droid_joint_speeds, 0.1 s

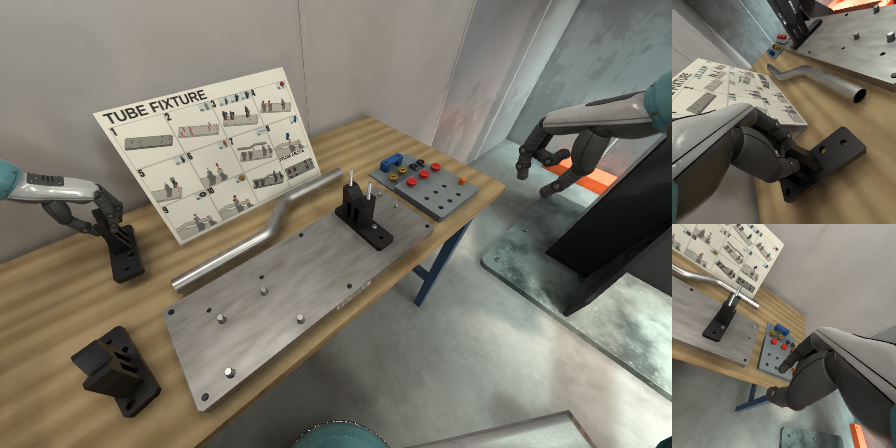R joints 69 93 -36 130 89 -74 30, 402 -358 1097, 0 1 -100, 98 18 0, 14, tips 15 26 124, 15 68 126, 6 44 74. L joints 97 60 -95 66 124 -65 -64, 564 388 952, -1 0 -100, -48 88 1, 10, tips 15 -33 124, 24 -58 126, 7 -59 125. Torso joints 283. Base. Camera 156 -13 1336, 66 -11 -75, -17 -99 0

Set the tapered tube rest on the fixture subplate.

[0.00, -0.01, 0.00, -0.01, 0.00, -0.01, -0.01, 0.85, 0.000, 0.000, 0.000, 0.000, 0.000, 0.000, 0.000, 0.000, 0.000, 0.00, -0.01, 0.00, -0.01, 0.00, -0.01, 0.00, 1.00, 0.000, 0.000, 0.000, 0.000, 0.000, 0.000, 0.000, 0.000, 0.000, -0.001, 0.000, 0.000, 0.00]
